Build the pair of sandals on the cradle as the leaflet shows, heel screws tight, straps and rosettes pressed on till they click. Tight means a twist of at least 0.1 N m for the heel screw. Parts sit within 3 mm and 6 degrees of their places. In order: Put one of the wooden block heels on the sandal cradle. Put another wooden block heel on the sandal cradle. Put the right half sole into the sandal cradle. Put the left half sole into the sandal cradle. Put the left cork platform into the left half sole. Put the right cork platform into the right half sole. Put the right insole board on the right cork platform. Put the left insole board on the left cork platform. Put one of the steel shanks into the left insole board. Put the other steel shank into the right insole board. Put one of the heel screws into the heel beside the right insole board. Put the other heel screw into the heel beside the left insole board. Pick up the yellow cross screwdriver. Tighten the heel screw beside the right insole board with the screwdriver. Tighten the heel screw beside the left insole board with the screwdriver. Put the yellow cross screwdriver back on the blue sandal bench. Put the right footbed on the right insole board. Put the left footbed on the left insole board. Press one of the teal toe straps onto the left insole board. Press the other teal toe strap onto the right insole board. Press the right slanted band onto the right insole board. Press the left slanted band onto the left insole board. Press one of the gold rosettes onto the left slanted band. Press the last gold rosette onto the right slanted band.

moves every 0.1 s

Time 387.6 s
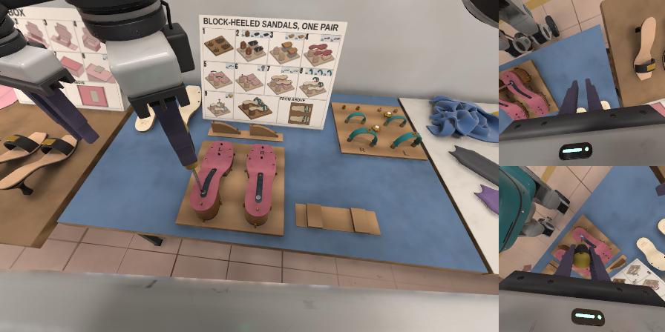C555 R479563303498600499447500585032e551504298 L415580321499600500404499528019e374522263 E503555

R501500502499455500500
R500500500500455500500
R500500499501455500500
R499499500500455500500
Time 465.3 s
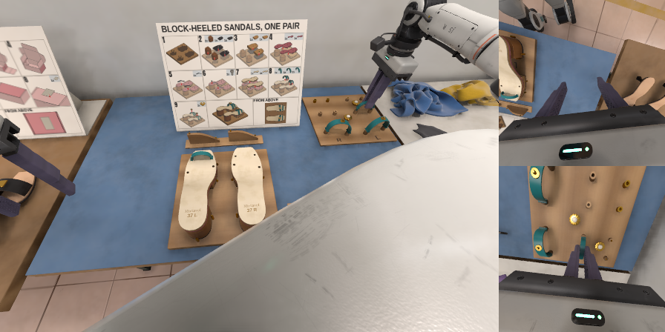C555 R605609394497600500492500600011e610540320 L410586287500600499413499451076e383516219 E469555

R500494500
R500495500
R500496500
R500496500
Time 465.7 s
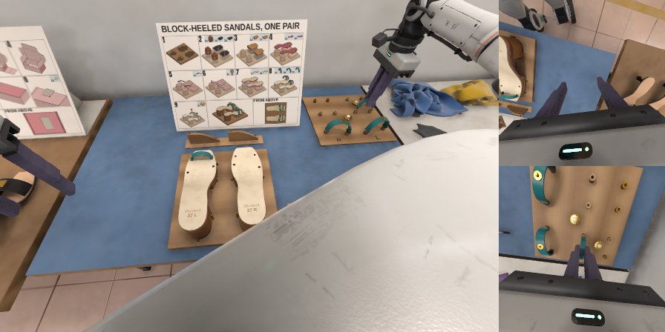C555 R605607394497600500492500600011e610539320 L410586287500600499413499451076e383516219 E469555

hold
hold
hold
R500492500e500504500 Le501505500
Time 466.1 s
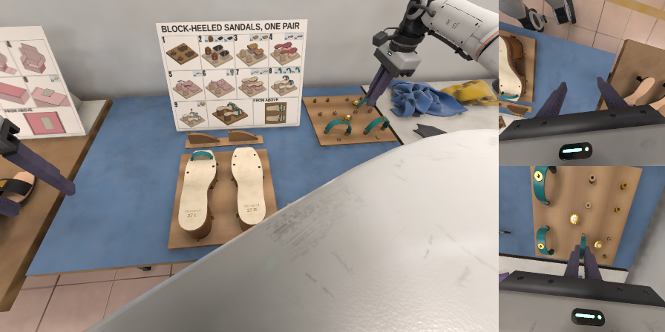C555 R605606394497600499492500600011e610539320 L410585287500600499413499451076e383516219 E469555

R500482498
R497472495
R492467491
R479474484
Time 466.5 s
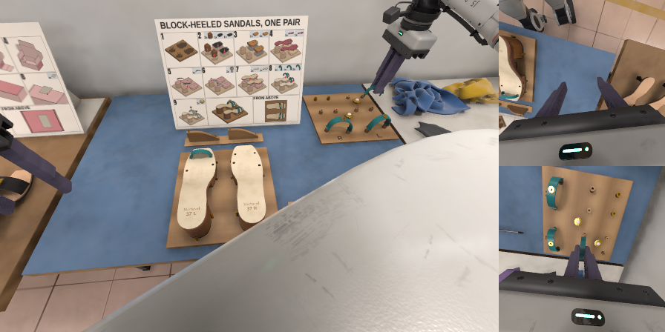C555 R603592392497600500492499600011e611536319 L410583287500600499413499451076e384515219 E469555

R467484477
R461491473
R460494472
R459495473
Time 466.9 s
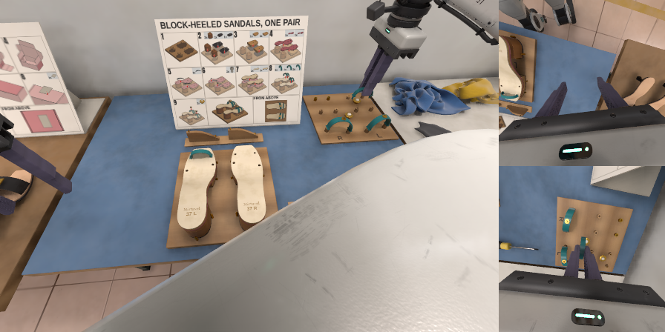C555 R586588380498600500492499600011e616535314 L410584287500600499413499451076e384515219 E469555

R458495473
R458496473
R458496473
R458496473
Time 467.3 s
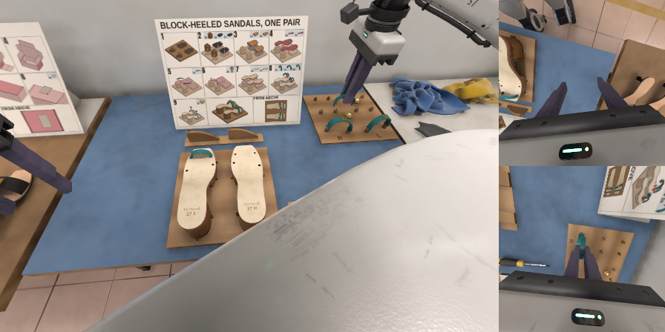C555 R569586368498600500492499600011e616535314 L410584287500600499413499451076e384515219 E469555

R457496473
R456497474
R456498475
R456499477e482500518
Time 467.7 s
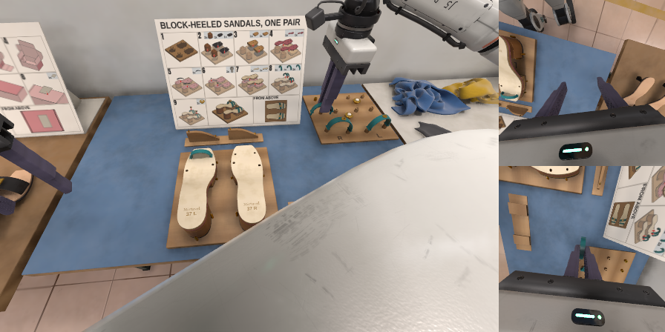C555 R550585356498600500492500600011e611536319 L410584287500600499413499451076e384515219 E469555

R456499478
R455500479
R455501481
R455502483
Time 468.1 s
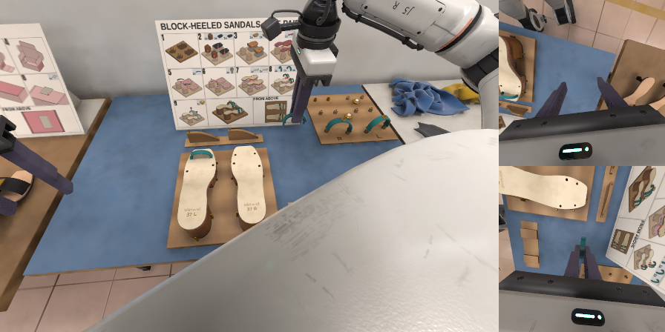C555 R530585347497600500492500600011e600538328 L410584287500600499413499451076e384516219 E469555

R454503483
R454503483500499500500e463501519
R454503484e462495517
R456508485e464493514
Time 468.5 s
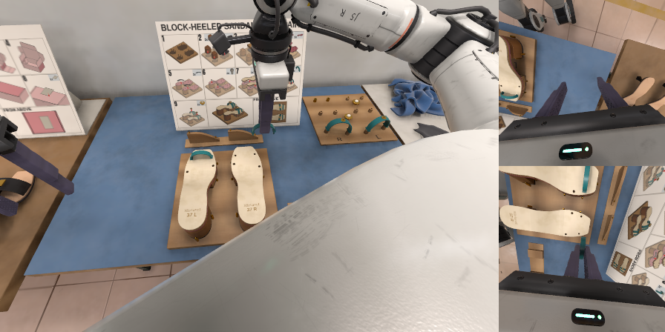C555 R510587340498600500491500600011e583538336 L410585287500600499413499451076e384515219 E469555

R461515486
R474522490
R488528495
R497526498
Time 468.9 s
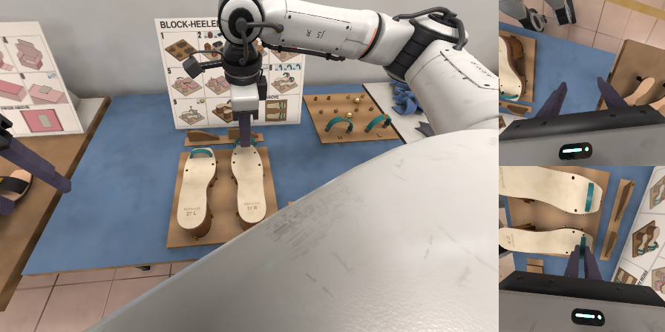C555 R501596336498600499491500600011e573539339 L410583287500600499413499451076e384515219 E469555

R500519500
R501510501
R501503500
hold
hold
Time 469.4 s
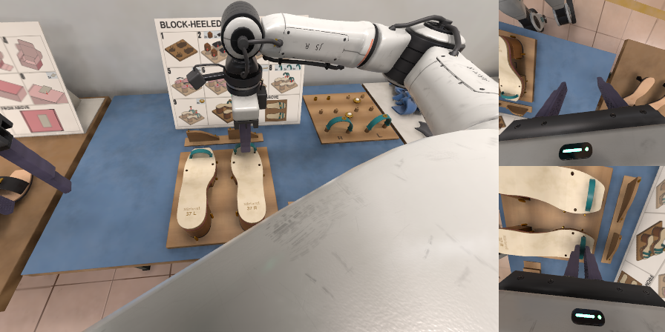C555 R501600336498600500491500600011e574542339 L410583287500600499413499451076e384515219 E469555

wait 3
R500501500
R500501500500499500500
R500502500
R500503500
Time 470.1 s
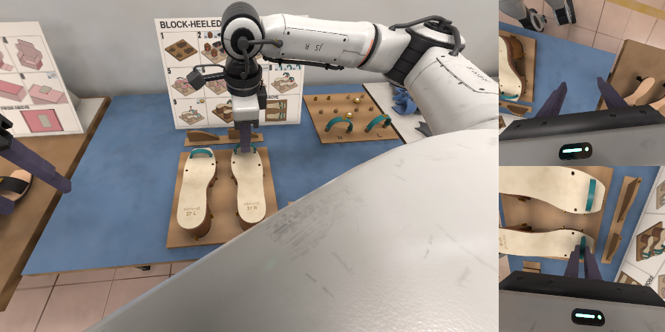C555 R501600336498600500490500599011e574542339 L410583287500600499413499451076e384515219 E469555

R500503500
R500503500
R500503500
R500503500
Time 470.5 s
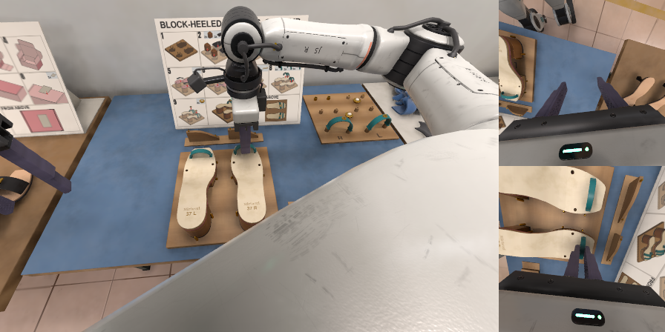C555 R501602336498600500490500599011e574542339 L410583287500600499413499451076e384515219 E469555

R500503500
R500503500
R500503500
R500503500
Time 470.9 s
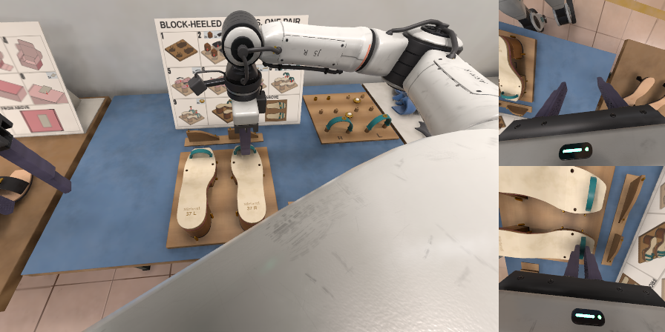C555 R501603336498600500490500599011e574543339 L410583287500600499413499451076e384515219 E469555

R500503500
R500503500
R500503500
R500504500
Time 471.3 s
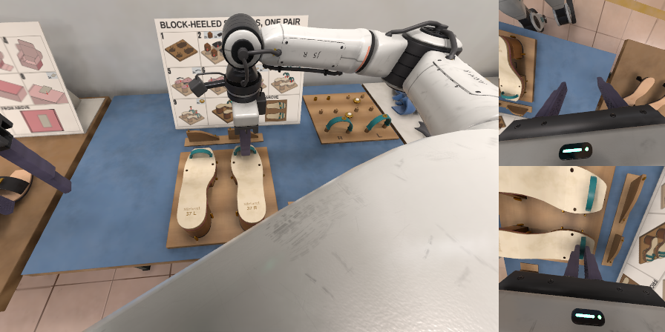C555 R501604336497600500490500599011e574543339 L410583287500600499413499451076e384515219 E469555

R500505500
R500506500
R500507500
R500500501500500500500
R500500500
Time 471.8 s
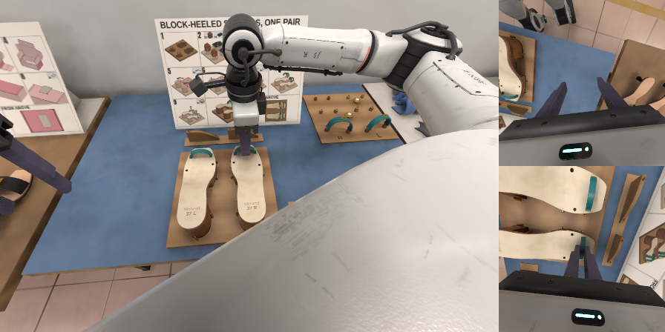C555 R501604336497600500490500599011e574543339 L410583287500600499413499451076e384515219 E469555

hold
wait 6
R500499500
R500498500
hold
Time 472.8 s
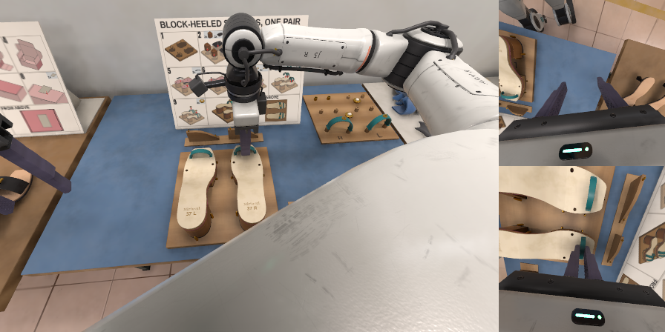C555 R501604336497600500490500599011e574543339 L410583287500600499413499451076e384515219 E469555

hold
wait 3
R500501500
hold
R500501500
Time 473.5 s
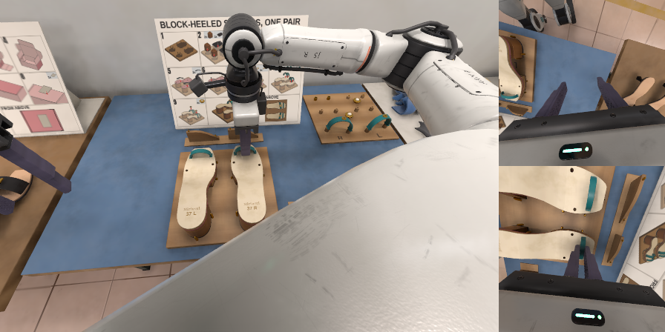C555 R501604336497600500490500599011e574543339 L410583287500600499413499451076e384515219 E469555

hold
hold
R500501500500500500517
hold
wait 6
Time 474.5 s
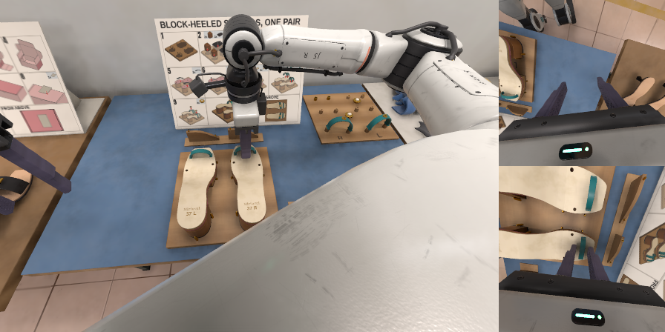C555 R501604336497600500490500599028e574544338 L410583287500600499413499451076e384515219 E469555

R500492500500500500508
R500483499
R501473500
R505468501500501500500
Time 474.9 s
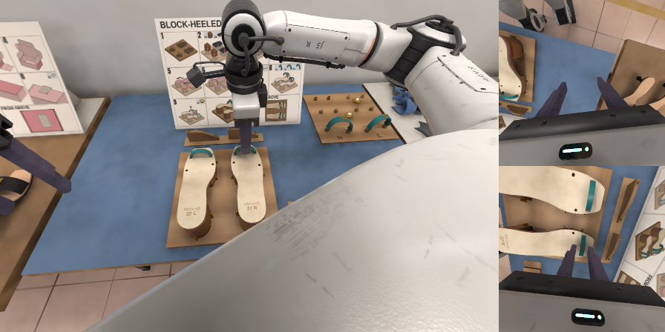C555 R501597336497600500490500599028e574541339 L410583287500600499413499451076e384515219 E469555

R517470506500502500500
R530477511500503499500
R538486514499504499500
R542493515499505500500
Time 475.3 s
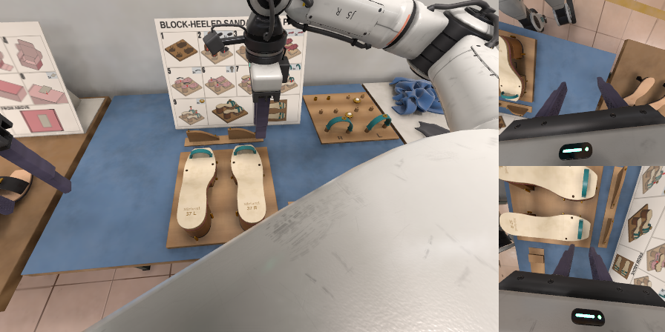C555 R512587340497600500494500600036e584537336 L410583287500600499413499451076e384515219 E469555

R543497516500505500500
R543497517500505499500
R542496517500505499500
R542497517500505500500
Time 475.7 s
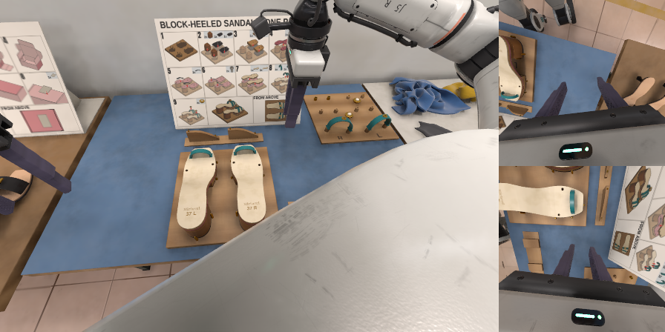C555 R531585348497600500502500600036e599536329 L410583287500600499413499451076e384515219 E469555

R543498517500505500500
R543498517500504499500
R543499517500504499500
R543501517500504499500
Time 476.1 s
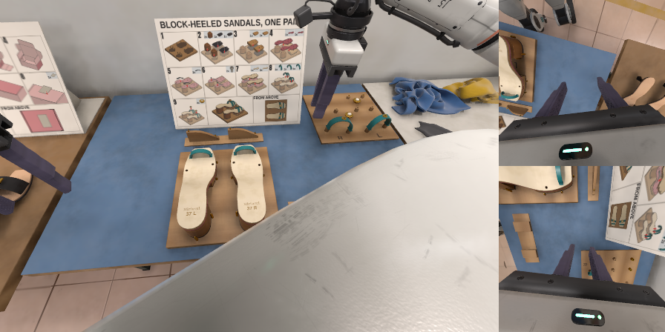C555 R549584355497600500509501600036e611535320 L410583287500600499413499451076e384515219 E469555

R543503518
R542506518501502500500
R540511518
R537516517
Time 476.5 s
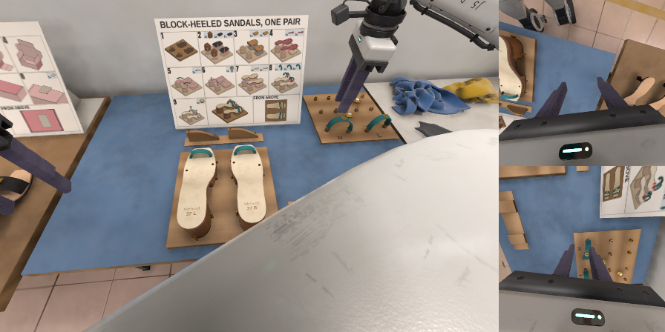C555 R568587363496600500512500599036e618535312 L410583287500600499413499451076e384515219 E469555

R526522512500500499500
R515525507
R507522504
R502517501
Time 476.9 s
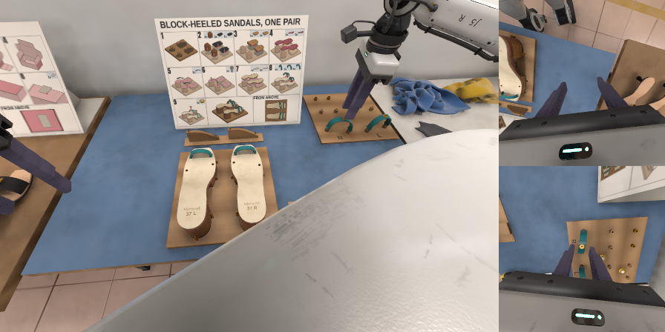C555 R576597367497600500512501599036e620535309 L410583287500600499413499451076e384515219 E469555

R500509500
hold
hold
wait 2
R499501500
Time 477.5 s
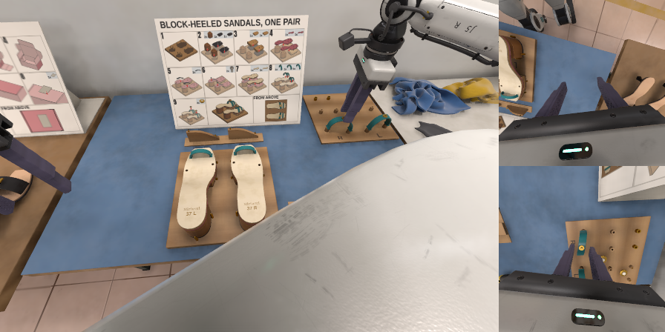C555 R576599367497600500512500599036e620535309 L410583287500600499413499451076e384515219 E469555

R499503500
R500505500
R500506500
R500506500
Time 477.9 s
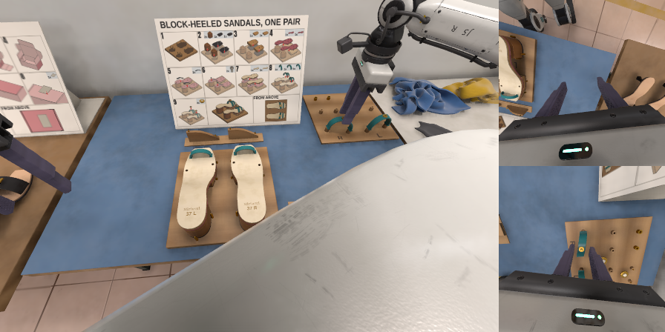C555 R575601367497600500512500599036e620535309 L410583287500600499413499451076e384515219 E469555

R499506499
R499505500
R500505500
R500505500
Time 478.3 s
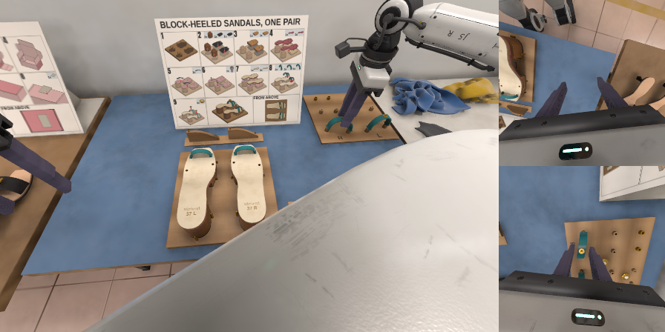C555 R575604367497600500512500599036e620535309 L410583287500600499413499451076e384515219 E469555

R500504500
R499503500
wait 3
R500500500500500500464
hold
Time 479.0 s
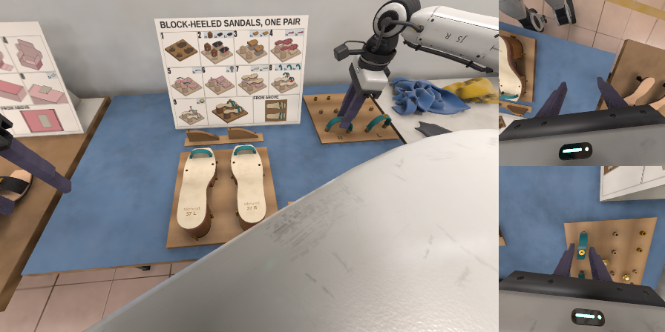C555 R575605367497600500512500599036e620535309 L410583287500600499413499451076e384515219 E469555

hold
hold
hold
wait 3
R500499500
